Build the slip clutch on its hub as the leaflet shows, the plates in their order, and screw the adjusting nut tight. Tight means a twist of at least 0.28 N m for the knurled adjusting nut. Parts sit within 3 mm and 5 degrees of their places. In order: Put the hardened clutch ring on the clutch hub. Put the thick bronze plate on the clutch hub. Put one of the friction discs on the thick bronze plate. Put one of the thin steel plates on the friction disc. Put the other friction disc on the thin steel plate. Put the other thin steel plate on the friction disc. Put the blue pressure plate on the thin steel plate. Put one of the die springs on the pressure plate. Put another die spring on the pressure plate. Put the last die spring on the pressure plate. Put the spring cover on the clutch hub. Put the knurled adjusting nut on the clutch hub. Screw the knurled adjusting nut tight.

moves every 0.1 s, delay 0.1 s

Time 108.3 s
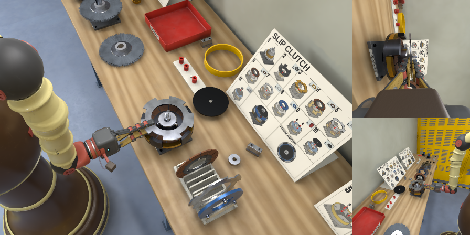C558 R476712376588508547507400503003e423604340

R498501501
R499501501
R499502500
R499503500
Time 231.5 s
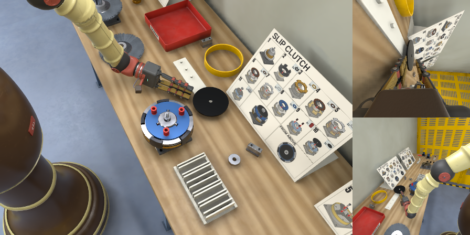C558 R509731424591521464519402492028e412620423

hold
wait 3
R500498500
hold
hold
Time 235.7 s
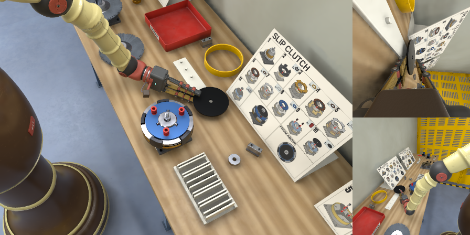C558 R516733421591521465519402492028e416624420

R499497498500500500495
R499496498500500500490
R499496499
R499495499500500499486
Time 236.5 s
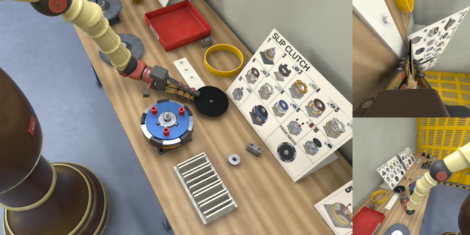C558 R516732421591521465519402492008e416622420

hold
R499496500
hold
hold
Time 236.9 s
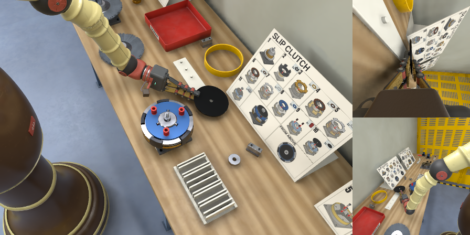C558 R516732421591521464519402492006e416622420

hold
hold
hold
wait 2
R499491499
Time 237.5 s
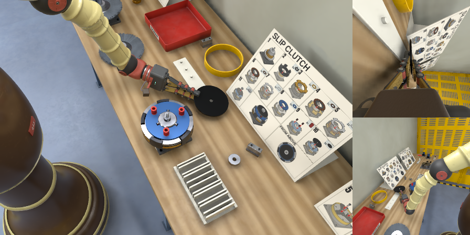C558 R516731421591521464520402492005e416622420

R500485499
R499477498500499498500
R499471497499499496500
R497467498499498495500
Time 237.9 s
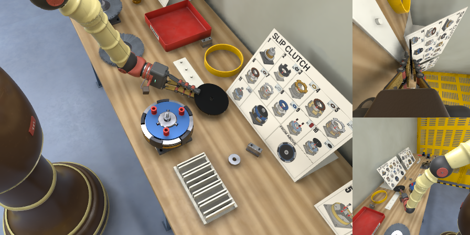C558 R516726421592522466520402492005e416614419

R497464499498497494500
R494464498498496493500
R492467495498495493500
R488469491498494493500e494489488
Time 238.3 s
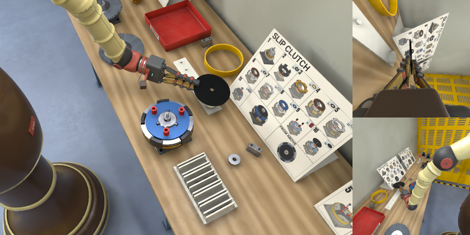C558 R514712421595515471514401494005e414604416

R484469486498493492500
R482474481499492492500
R481482478499492493500
R482487478499493494500
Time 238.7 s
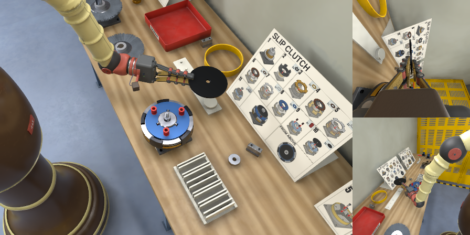C558 R507702415598507483507400497006e411597408

R482490478499492496500
R480492476500491497500
R479492474500491497500
R479493473500492497500
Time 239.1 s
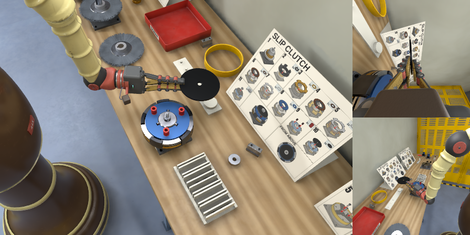C558 R500699407600504495504400498006e410594400

R479495473500492497500e509504471
R479496473500492497500e514505470
R479497473500492497500
R479501473500492498500
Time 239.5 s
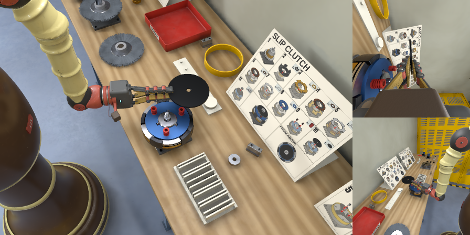C558 R491697396600502510502400499006e413592386

R479503473500493498500
R479503474501493498500
R480505475501493498500
R484507479500495498500e507516468
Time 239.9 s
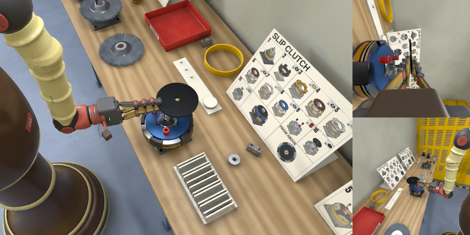C558 R482699386597501522502400499006e414594369

R489508485500497498500e512516477
R493508491
R494506495500499499500
R496501498
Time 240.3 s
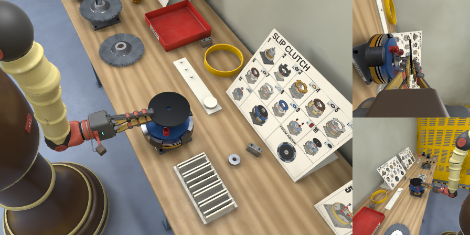C558 R476703379596501529502400499006e416599357

R498499498501500498500
hold
R499497500501500497500
R500497500
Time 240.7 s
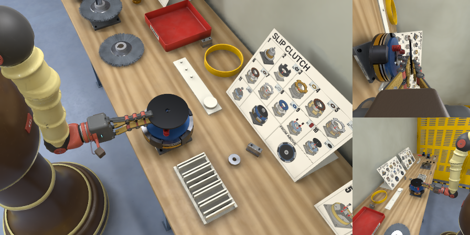C558 R475704379596501529502400499006e416600356

hold
R499497499
hold
R498497499501500497500
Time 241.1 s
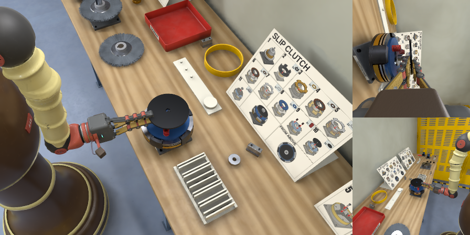C558 R475704379596500529501400499006e416600356

R498498500
R498500500501500497500
R498500499501500497500
R498500499501500497500
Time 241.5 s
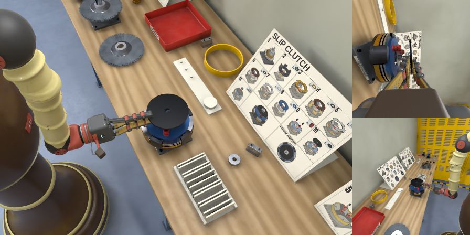C558 R475705379596498529499400498006e416603356

R498499499501500497500
R498500499
hold
R499498499
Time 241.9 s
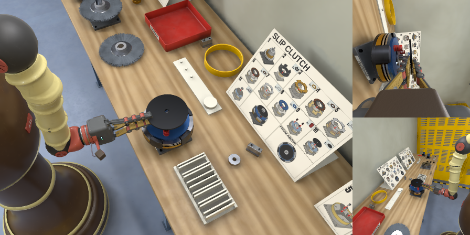C558 R475706379596497529497400498006e416605356

R499497500501500497500
hold
hold
hold
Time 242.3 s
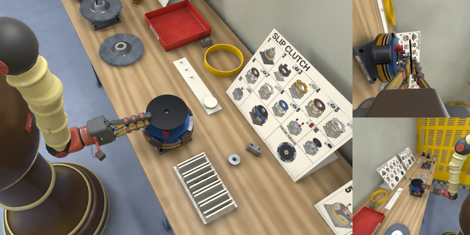C558 R475706379596496529496400497006e416606356

R499498499
hold
R499499499
R499499500
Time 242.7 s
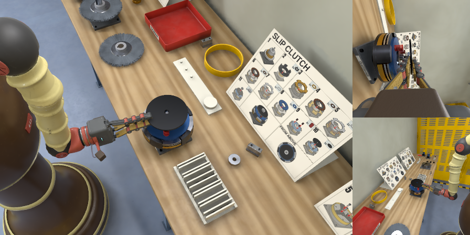C558 R475707378596496529496400497006e416606356

R499500500
R499501500
R498501500
R499501500
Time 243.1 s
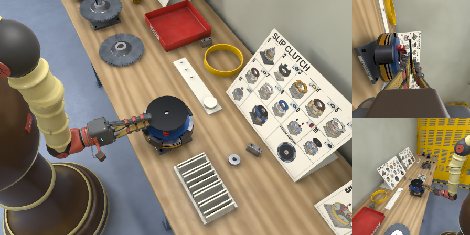C558 R474708379596496529496400497006e416607356

R499501499
R499501499
R499501499
R499501499
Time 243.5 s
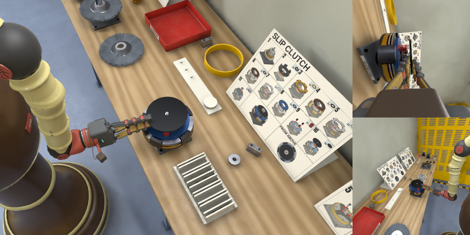C558 R474710379595496530496400497006e416609356

R499501499
R499501499
R499497499
hold
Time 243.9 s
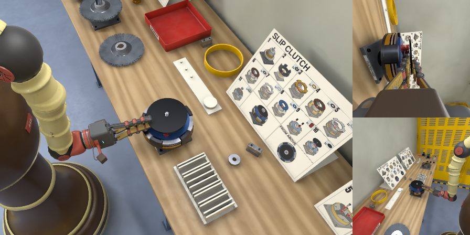C558 R474711379595496530496400497006e416611356

hold
hold
R499497499
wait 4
R499498500
hold
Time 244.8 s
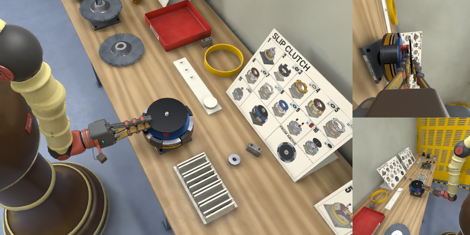C558 R474711379595496529496400497006e416610356

R499499500
R499499499
R499499499
R500499499
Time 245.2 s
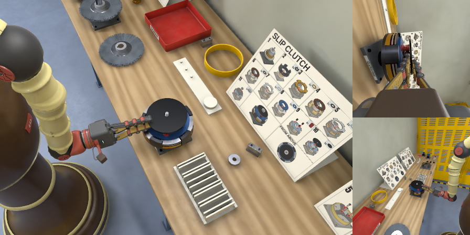C558 R474712379595496529496400497006e416611356

hold
R499500500500501499500
hold
R499498499500500499500
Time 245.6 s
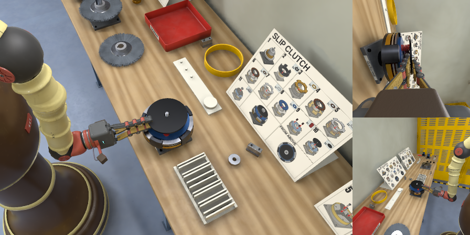C558 R475712379596495529495400497006e417612356

hold
hold
hold
hold
hold
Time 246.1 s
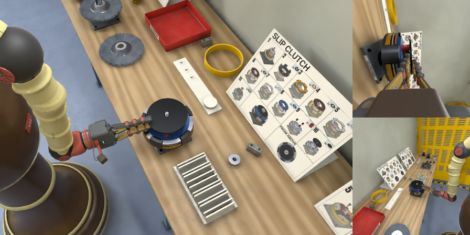C558 R475712378595495529496400497006e417612356

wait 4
R499498499500500500514
R499498500500500500507
R499499500500501500500
hold
R499499500500500500500
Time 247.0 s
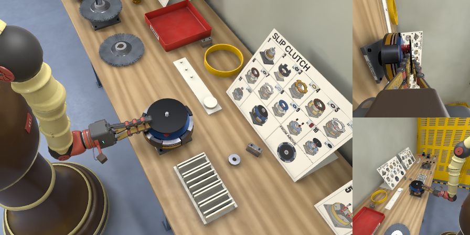C558 R475712378596496529497400498010e417611356

hold
hold
hold
hold
hold
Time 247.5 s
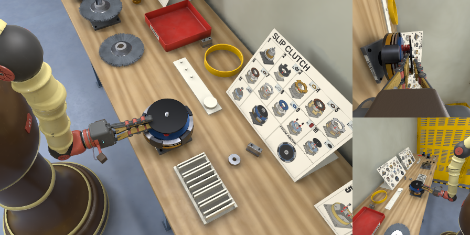C558 R475712379596496529497400498013e417611356

R499498499
R497498499
R495498498
R493498498
R492498497
R492498497
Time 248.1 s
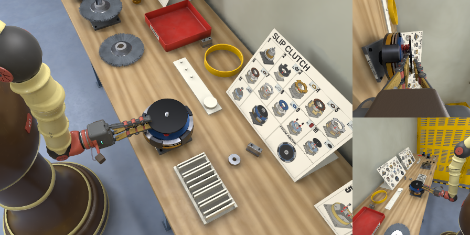C558 R473711378596496529497400498013e416611355

R492498497
R492499497
R491499497
R491499498
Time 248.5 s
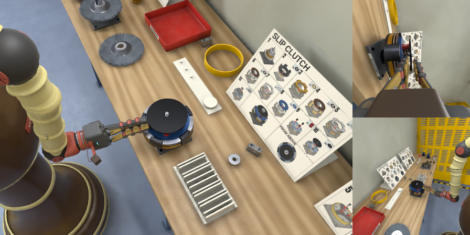C558 R470711377596496529497400498013e415611354

R492498498
R492498497
R492498497e504503495
R493499497
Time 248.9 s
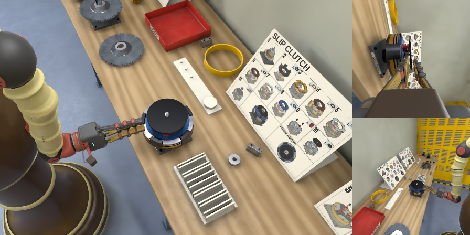C558 R467711376596496529497400498013e414611352

R495499498e506503497
hold
hold
hold
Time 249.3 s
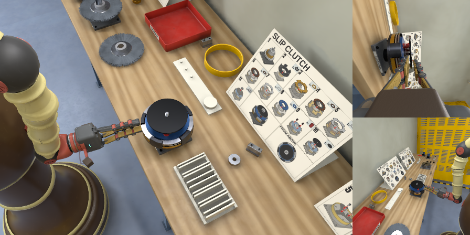C558 R465711375596496529497400498013e416612350

hold
hold
hold
R498499500
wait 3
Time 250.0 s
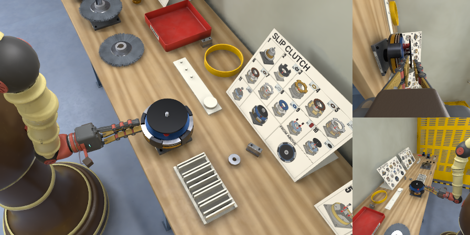C558 R464712375596496529497400498013e416612350

R499495499499501502504
R498492498498501505500
R497487497497501509500
R498484496496502512507
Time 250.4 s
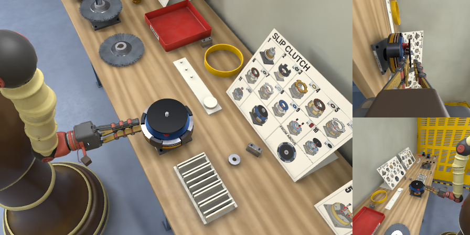C558 R464709375596504528504400500016e416604350

R500481496496504514500
R502480497496506515503
R506480498497507515500
R511480499498508514503
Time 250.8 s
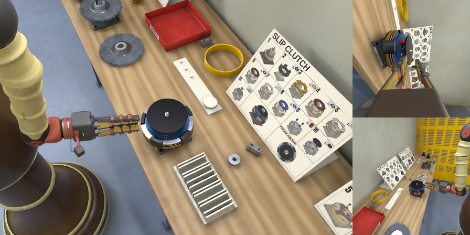C558 R465701373594526520526404504024e415581356

R516481499498509514500
R519482500497510514500
R520484499497509515503
R521487499498508515507
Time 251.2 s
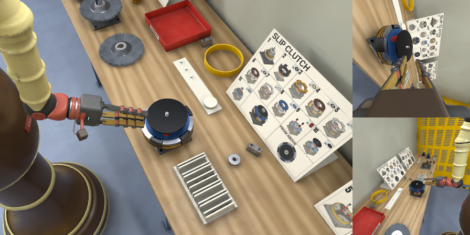C558 R472695373590544508543410503029e413564365

R523490498499505516500
R525493497499503517500
R528493496499501518503
R529494495499501518507
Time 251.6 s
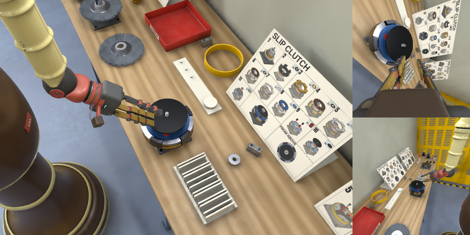C558 R484692372575566501566425501038e409544369

R529494494499501518500
R529495493500501517500
R527497493500501517503
R525501492499501518507
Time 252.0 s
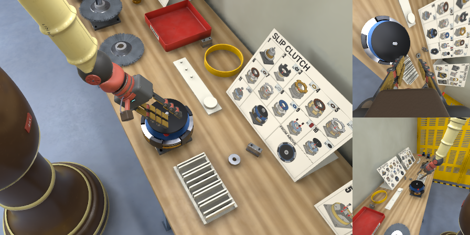C558 R495691370558581500581442500043e411540368

R524504492499502518500
R524507492500502517500
R523510491500502517503
R523513490500501517505
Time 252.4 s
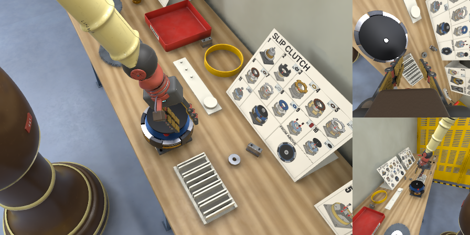C558 R506694367535594499594465499050e419542367

R525519490500501516500
R526527490500500515503
R524535492500500514500
R520539494500500512500
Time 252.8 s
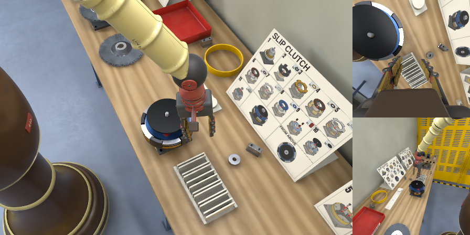C558 R519706362508600499600492498056e437563364

R514538498499500508500
R509532500500500504500
R504523501500500501500
R501515500
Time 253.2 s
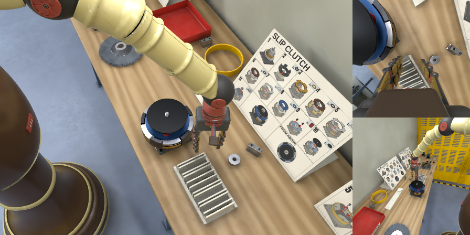C558 R524720361498600499600501498056e445579364

R500507501
hold
R499499500500500500500
hold
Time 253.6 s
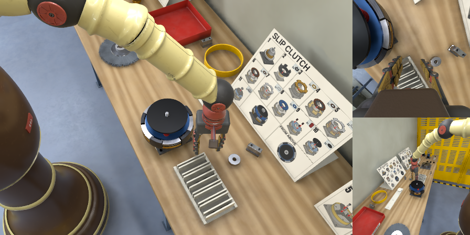C558 R524724362499600499600501498056e446583364

hold
hold
B503499500
B509497500
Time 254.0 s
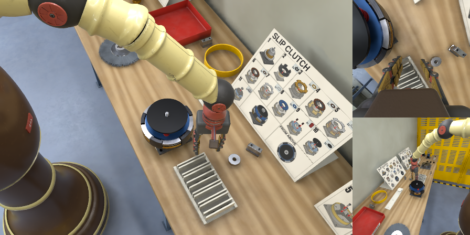C558 R524724361499600499600501498056e446583364

B516495500
B521493500
B525492500
B528490499
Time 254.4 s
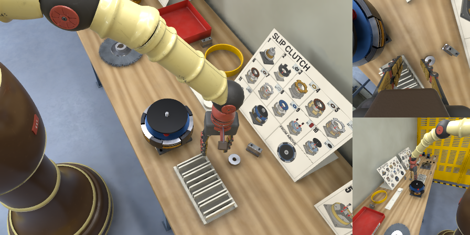C558 R532723360499600499600501498056e452584363

B528490499
B526491500
B522493501
B517495501
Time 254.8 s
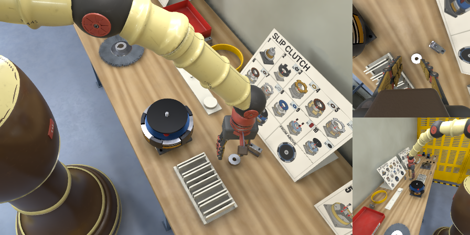C558 R545725358498600498600502498056e466584360

B511497500
hold
hold
hold
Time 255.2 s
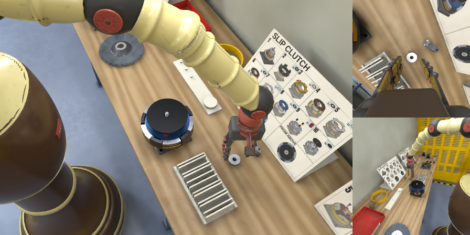C558 R547723356499600499600501498056e469582358

hold
hold
hold
hold
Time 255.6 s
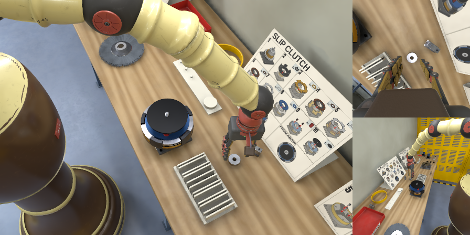C558 R547724356499600499600501498056e469583359

hold
R498501500
R499504500500500500503
R499507500500500500503
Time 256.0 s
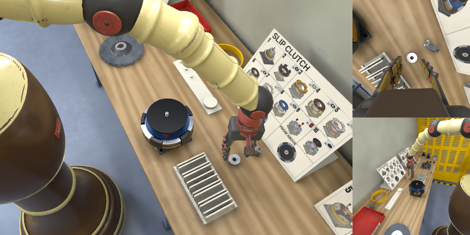C558 R547725356498600499600502498056e469584359

R500508501500500499503
R499511501500500499503
R499512500500500499495
R499510500
